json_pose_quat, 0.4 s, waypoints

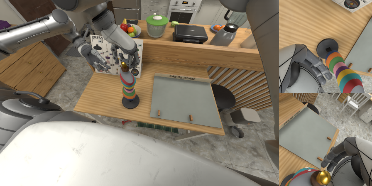R 407 187 376, -2 20 -98, 9 -98 -20, 45, tips 14 20 134, 25 81 136, 6 81 135, -11 44 71. L 431 315 300, -35 -93 -10, -7 -8 99, 27, tips 14 -24 135, 25 -68 137, 7 -66 137, -11 -43 72. Base. Camera 119 26 656, 49 16 -86, 31 -95 0
{"right": {"position": [0.407, 0.187, 0.376], "rotation": [0.098, -0.994, -0.045, 0.005], "gripper": 0.045, "thumb": [0.014, 0.020, 0.134], "index": [0.025, 0.081, 0.136], "middle": [0.006, 0.081, 0.135], "ring": [-0.011, 0.044, 0.071]}, "left": {"position": [0.431, 0.315, 0.300], "rotation": [0.662, 0.728, -0.145, -0.105], "gripper": 0.027, "thumb": [0.014, -0.024, 0.135], "index": [0.025, -0.068, 0.137], "middle": [0.007, -0.066, 0.137], "ring": [-0.011, -0.043, 0.072]}, "base": [0.000, 0.000, 0.000]}

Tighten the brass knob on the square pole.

{"right": {"position": [0.410, 0.186, 0.376], "rotation": [0.098, -0.994, -0.040, 0.007], "thumb": [0.013, 0.019, 0.134], "index": [0.024, 0.082, 0.136], "middle": [0.007, 0.081, 0.136]}, "left": {"position": [0.431, 0.314, 0.300], "rotation": [0.661, 0.729, -0.144, -0.106], "index": [0.025, -0.067, 0.137], "middle": [0.006, -0.066, 0.137]}, "base": [0.000, 0.000, -0.001]}
